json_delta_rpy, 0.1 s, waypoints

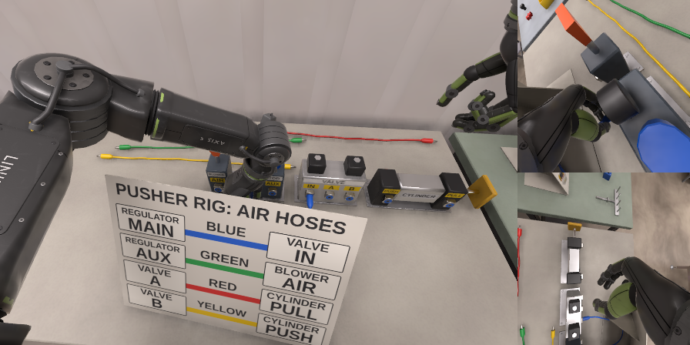R 422 -331 332, 30 36 -88, -58 -67 -47, 25, tips 16 26 124, 23 67 125, 6 67 125, -10 40 66, -21 39 60. L 427 7 55, -4 -30 -95, -10 -95 31, 6, tips 11 -37 124, 23 -61 125, 5 -57 125, -10 -42 57, -22 -41 52. Base. Camera 93 -3 601, 61 -1 -79, -2 -100 0

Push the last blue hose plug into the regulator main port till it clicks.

{"right": {"position": {"x": 1.1, "y": -0.2, "z": -0.5}, "rotation": {"roll": -0.2, "pitch": 0.1, "yaw": 0.8}, "thumb": {"thumb_x": 0.0, "thumb_y": -0.2, "thumb_z": 0.5}, "index": {"index_x": -0.1, "index_y": 0.8, "index_z": -0.1}, "middle": {"middle_x": 0.5, "middle_y": 0.5, "middle_z": 0.4}, "ring": {"ring_x": 0.0, "ring_y": 0.0, "ring_z": -0.6}, "little": {"little_x": -0.6, "little_y": -0.2, "little_z": -0.7}}, "left": {"position": {"x": 7.2, "y": -1.1, "z": 1.2}, "rotation": {"roll": -0.3, "pitch": -0.1, "yaw": 0.2}, "grip": 0.05, "thumb": {"thumb_x": 4.5, "thumb_y": 4.9, "thumb_z": -0.9}, "index": {"index_x": 0.8, "index_y": -2.5, "index_z": -0.9}, "middle": {"middle_x": 1.2, "middle_y": -6.7, "middle_z": -0.9}, "ring": {"ring_x": -0.1, "ring_y": 1.2, "ring_z": 4.6}, "little": {"little_x": 1.1, "little_y": 2.0, "little_z": 4.8}}, "base": {"forward": 0.0, "left": 0.1, "turn_left": 0.0}}
